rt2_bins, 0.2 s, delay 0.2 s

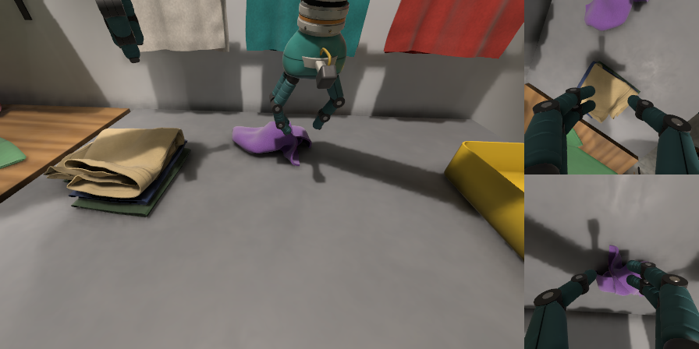R 573 -33 875, 19 3 -98, -18 98 0, 42, tips 0 -30 146, 12 29 147, -12 29 147. L 501 204 1010, 17 0 -98, -84 -52 -15, 45, tips 0 31 145, 12 -31 146, -12 -30 147. Base. Head 5 38. Camera 194 8 1046, 79 7 -62, 9 -100 0

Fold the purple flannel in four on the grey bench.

0 129 130 111 128 131 123 170 128 128 128 128 128 128 128 128 128 128 128 128 128 128 128 164 128 128 128 128 128 128 128 128 128 128 128 128 128 128
